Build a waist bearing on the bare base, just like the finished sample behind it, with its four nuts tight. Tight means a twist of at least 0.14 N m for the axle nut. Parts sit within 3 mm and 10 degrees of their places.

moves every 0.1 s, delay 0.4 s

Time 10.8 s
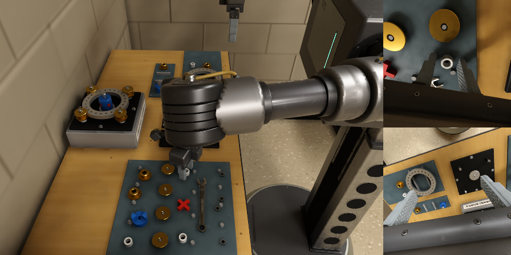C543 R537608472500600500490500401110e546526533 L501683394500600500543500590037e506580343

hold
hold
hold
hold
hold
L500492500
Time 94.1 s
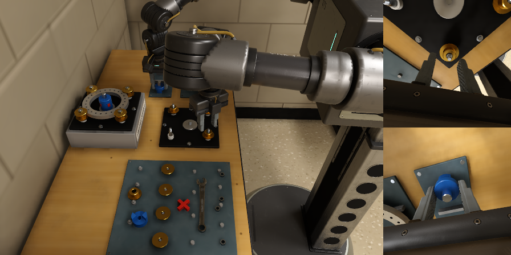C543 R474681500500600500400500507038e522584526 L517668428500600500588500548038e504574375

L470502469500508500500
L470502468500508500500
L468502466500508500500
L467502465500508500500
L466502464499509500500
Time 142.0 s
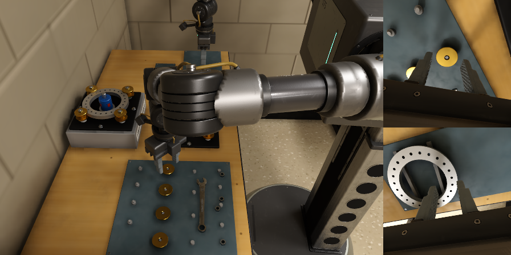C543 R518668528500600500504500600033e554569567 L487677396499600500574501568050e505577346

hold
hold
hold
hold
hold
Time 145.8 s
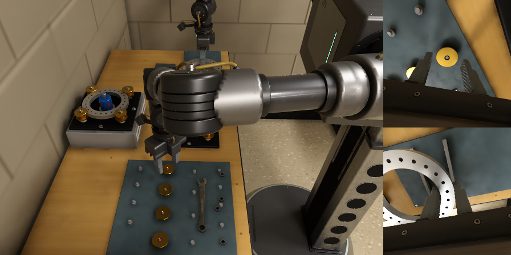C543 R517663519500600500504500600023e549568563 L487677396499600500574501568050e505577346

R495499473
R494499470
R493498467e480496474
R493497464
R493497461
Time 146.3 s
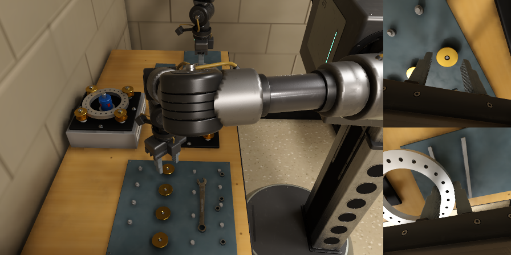C543 R514663508500600500504500600023e541568555 L487677396499600500574501568050e505577346

R493498458
R493497458
R493497459
R493497460
R493498462
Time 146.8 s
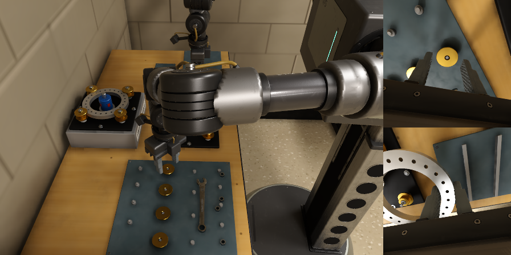C543 R510663489500600500504500600023e530568539 L487677396499600500574500568050e505577346

R493500465e490499468
R494504471
R496509478
R498515487
R499519495
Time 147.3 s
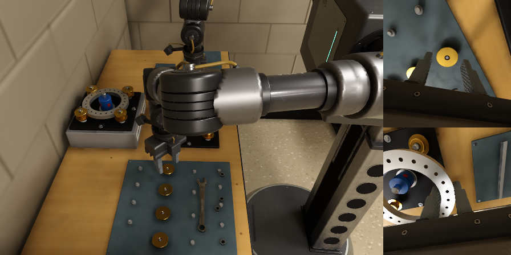C543 R506662469500600500504500600023e522568521 L487677396499600500574501568050e505577346

R500518500
R500515501
R500508500
hold
R501499499
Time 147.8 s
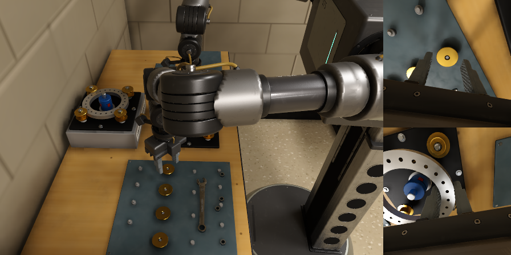C543 R505670462500600500504500600023e519574515 L487677396499600500574500568050e505577346

hold
hold
hold
R500499500
hold
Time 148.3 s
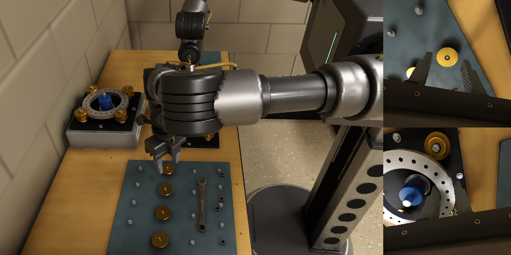C543 R505673462500600500504500600023e519576514 L487677396499600500574500568050e505577346

R500500500
hold
R500500500
R500500500
R500501500
R500501500
R500501500
R500501500
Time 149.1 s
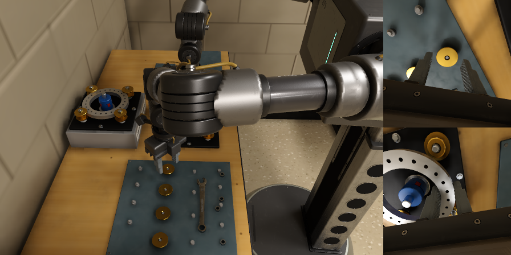C543 R505673462500600500504500600023e519577514 L487677396499600500574500568050e505577346

R500501499
R500502499
R501502500
R501502501
R501503500
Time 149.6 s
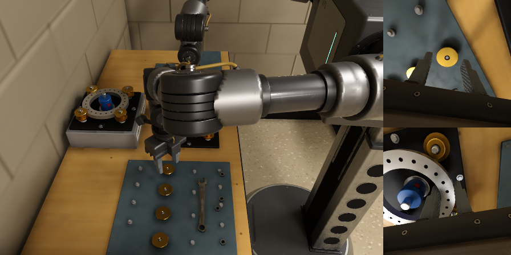C543 R505674462500600500504500600023e519577514 L487677396499600500574500568050e505577346

R501504500
R501504500
R500503500
R500503500
R500503500
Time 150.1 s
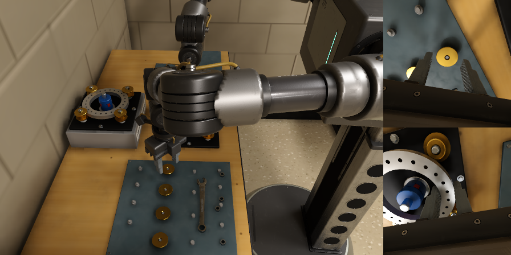C543 R505676462499600500504500600023e519578514 L487677396499600500574500568050e505577346

R500499500
hold
hold
hold
hold
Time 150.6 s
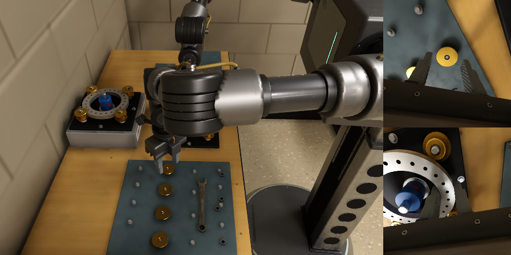C543 R505676462500600500504500600023e519579514 L487677396499600500574501568050e505577346

hold
hold
R501499500
R502499500
R501500500499500499500
R501500500499500498500
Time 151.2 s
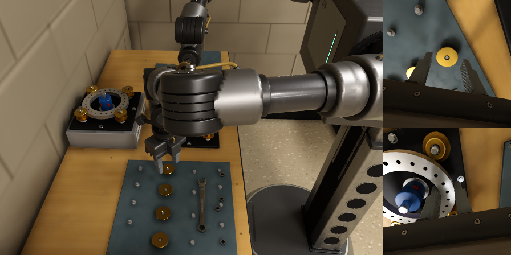C543 R505676462500600500504500600023e519579514 L487677396499600500574500568050e505577346

R501500500499500497500
R501500500
R500500500500500498500
R500500500500499498500
hold
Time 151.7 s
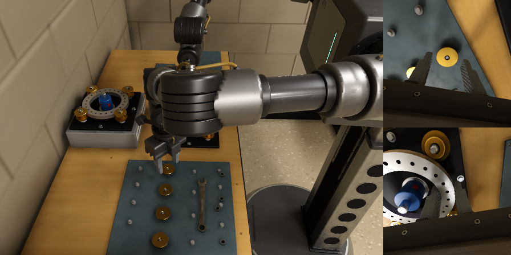C543 R505677462503600500504500600023e519579514 L487677396499600500574500568050e505577346

hold
hold
hold
hold
R501499500499500499500
R501500500
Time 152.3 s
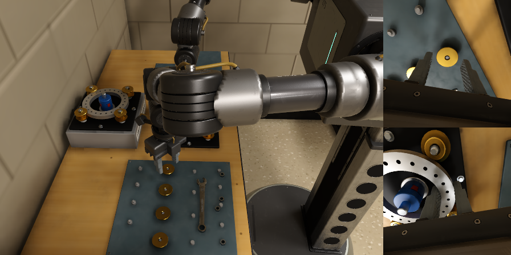C543 R505677462505600500503500600023e519580513 L487677396499600500574500568050e505577346

R501500500499500498500
R501501500500500497500
R501501500500500496500
R501501500499500497500
R500500500499500498500
R500500500
hold
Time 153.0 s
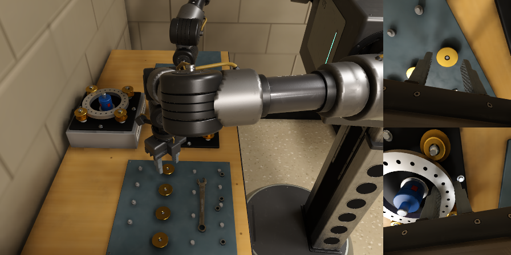C543 R505678462509600500503500600023e519580512 L487677396499600500574500568050e505577346

R500501500
hold
hold
hold
hold
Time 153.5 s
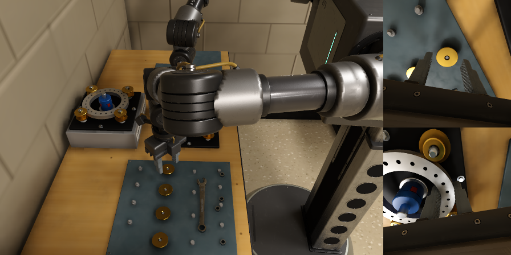C543 R505678462512599499503500600023e519581512 L487677396499600500574500568050e505577346

hold
hold
R500499500
hold
hold
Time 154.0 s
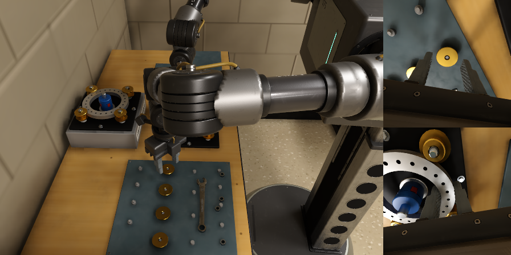C543 R505678462512599499503500600023e519581512 L487677396499600500574500568050e505577346

hold
R500500500500500500515
R500500500500500500512
hold
hold
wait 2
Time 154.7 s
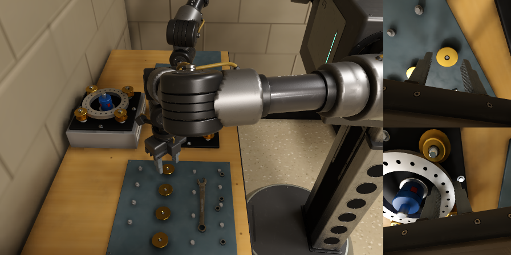C543 R505678462512599500503500600023e519581512 L487677396499600500574500568050e505577346

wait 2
R501494500
R502488500
R502479500500500501500
R502473500500500503500
R501470499500500506500
R500471500500500507500
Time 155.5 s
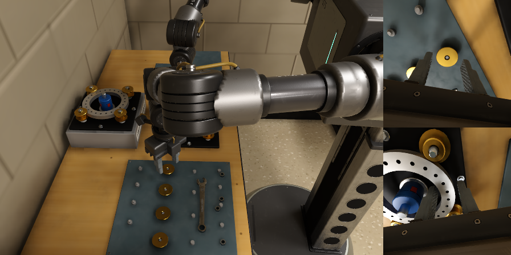C543 R505677462512599499504500600035e519580513 L487677396499600500574500568050e505577346

R500475500500500506500e504474502
R500481500500500505500e504472498
R500489500
hold
hold
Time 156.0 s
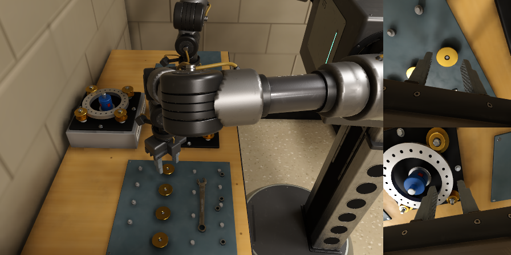C543 R506663462503600499504501600035e520568516 L487677396499600500574500568050e505577346

hold
R502498507500497500500
R505495513501495500500
R507493519500494500500
R507493522500494500500
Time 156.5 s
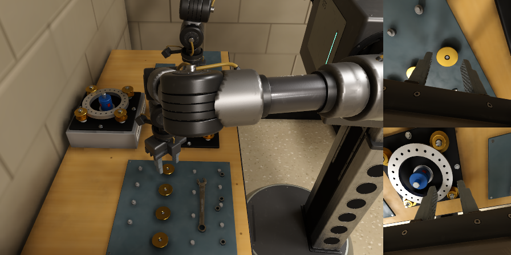C543 R506659462500600499504501600035e521564516 L487677396499600500574500568050e505577346

R507492525500495500500
R509491527500495500500
R510490531500494500500
R511489535500494500500
R512489538500494500500e520489534
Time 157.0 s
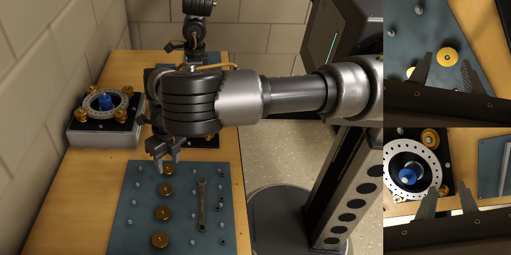C543 R509657471500600500495500600035e525561525 L487677396499600500574500568050e505577346

R513490541500494500500
R514491542500494500500
R515493543500495499500
R515495544501495499500
R515497543501494500500
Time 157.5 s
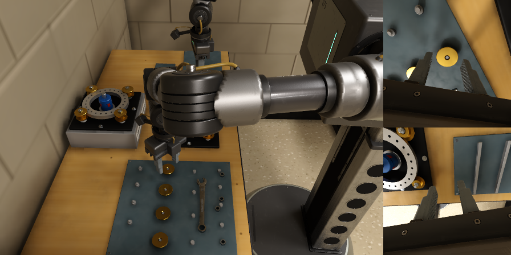C543 R514651488499600500484500599035e534556543 L487677396499600500574500568050e505577346

R514497540500494500500e532499531
R513497537500495500500
R512497534500495500500
R511498530501494500500
R509498526501494500500
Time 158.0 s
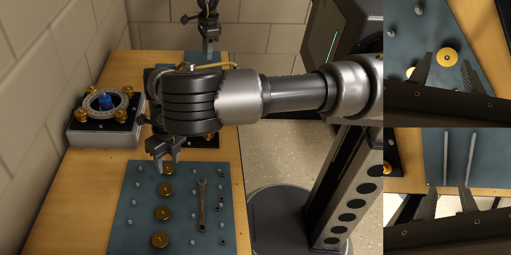C543 R522648510500600500474500597035e551556562 L487677396499600500574500568050e505577346

R508499523500494499500
R507499520500494499500
R507498517500495500500
R505499511
hold
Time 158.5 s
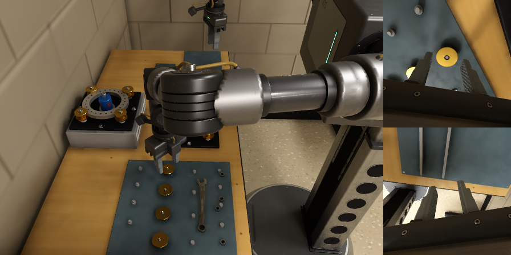C543 R528647526500600500464500593035e564558572 L487677396499600500574500568050e505577346

hold
hold
hold
L500504500
L500509501
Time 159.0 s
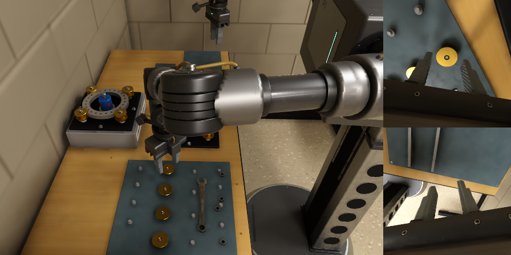C543 R530647532500600499459501591035e569559575 L487677396499600500574501568050e505577346

L500512500
L500512500
L500507500
hold
hold
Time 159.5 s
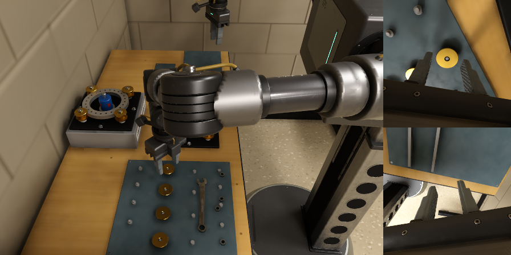C543 R530647532500600499459500591035e569559575 L487680396499600500574500568050e505580347

L500500500500500500460
L500500499500500500460
L500500500500500500460
L500500500500500500460
L500500500500500500490
L501500500500500500490
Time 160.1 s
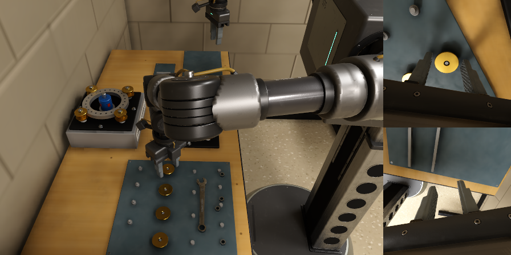C543 R530647532500600499459500591035e569559575 L487682396499600500574501568050e505581347

L501500500500500500490
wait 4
L500492500
L500484500
R500499500 L500478500
L500477500
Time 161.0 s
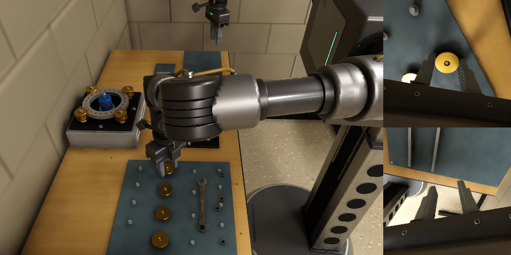C543 R530647532500600499459500591035e569559575 L487682396499600500574501568039e505581347

L500476502
L500475508
L500482519e498486517
L501490531
L501496539
